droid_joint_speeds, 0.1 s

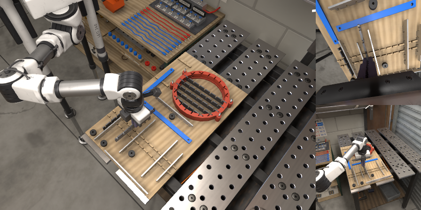R joints 53 104 -79 103 -74 97 -44, 721 3 91, 0 0 -100, 99 12 0, 3. Torso joints 639. Base. Camera 1078 -176 859, -41 32 -85, 60 80 1

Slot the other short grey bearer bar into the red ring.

[-0.47, 0.21, -0.08, -0.16, 0.17, -0.09, 1.23, 1.00, 0.000, 0.000, 0.000, 0.00]
